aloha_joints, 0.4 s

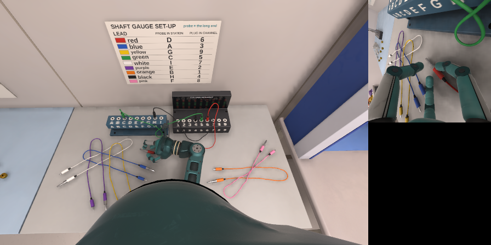R joints 22 5 80 91 -86 84, 474 79 894, 34 69 -64, -29 -57 -77, 30, tips 0 -24 152, 20 12 153, -20 12 153. Torso joints 752. Base. Camera 100 -14 1635, 55 -11 -83, -20 -98 0
[0.386, 0.079, 1.389, 1.582, -1.494, 1.474, 0.20, 0.000, -0.024, 0.152, 0.020, 0.012, 0.153, -0.020, 0.012, 0.153, 0.752, 0.000, 0.000, 0.000]

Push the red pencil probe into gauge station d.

[0.375, 0.097, 1.298, 1.591, -1.485, 1.393, 0.20, 0.000, -0.024, 0.152, 0.020, 0.012, 0.153, -0.020, 0.011, 0.152, 0.752, 0.000, 0.000, 0.000]
